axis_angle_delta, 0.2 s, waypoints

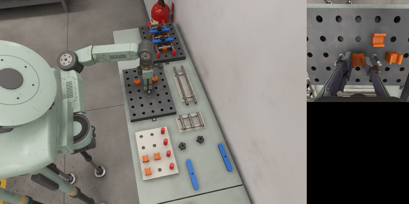R 575 285 80, 0 0 -100, 0 100 0, 29. Base. Camera 462 -431 1006, 11 54 -84, 98 -20 0

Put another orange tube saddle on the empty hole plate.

position: 0.0 0.0 -0.3; gripper: 0.1
